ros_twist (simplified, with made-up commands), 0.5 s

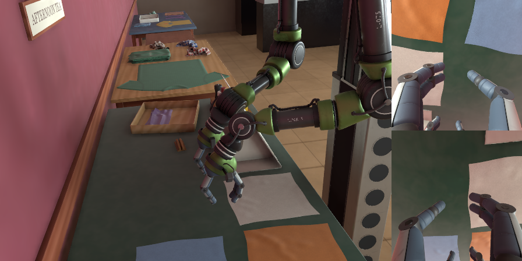R 376 -19 101, -2 0 -100, -100 -1 2, 45, tips 0 -31 145, 12 31 147, -12 31 147. L 375 149 101, -2 0 -100, 100 6 -2, 41, tips 0 29 145, 12 -30 146, -12 -29 146. Base. Camera 507 1032 743, -7 -90 -42, -99 11 -7

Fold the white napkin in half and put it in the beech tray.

right_twist: {linear: {x: -0.113, y: -0.011, z: -0.068}, angular: {x: 0.00, y: 0.00, z: 0.01}}
right_gripper: {position: 0.035}
right_thumb: {thumb_x: 0.000, thumb_y: 0.004, thumb_z: -0.001}
right_index: {index_x: 0.000, index_y: -0.005, index_z: 0.000}
right_middle: {middle_x: 0.000, middle_y: -0.004, middle_z: -0.001}
left_twist: {linear: {x: -0.114, y: -0.012, z: -0.069}, angular: {x: 0.00, y: 0.00, z: -0.05}}
left_gripper: {position: 0.040}
left_thumb: {thumb_x: 0.000, thumb_y: 0.003, thumb_z: 0.000}
left_index: {index_x: 0.000, index_y: 0.001, index_z: 0.001}
left_middle: {middle_x: 0.000, middle_y: 0.000, middle_z: 0.001}
cmd_vel: {linear: {x: 0.000, y: 0.000}, angular: {z: 0.000}}
